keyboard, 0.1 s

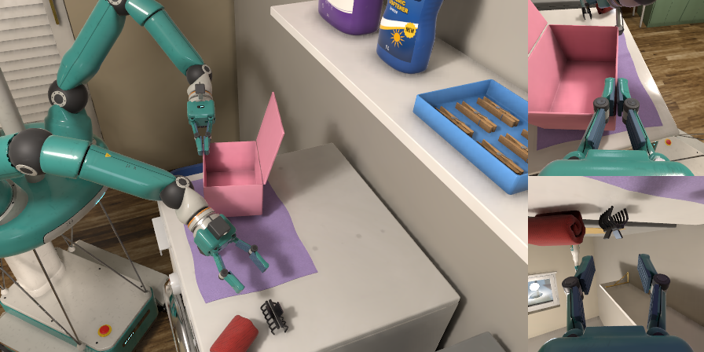R -27 731 550, 67 40 -63, 68 0 73, 58. L -155 689 916, 11 40 -91, -99 0 -12, 2. Camera 1665, 0 65 76, 100 0 0

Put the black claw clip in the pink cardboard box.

R> d6 f7 s5 L> x2
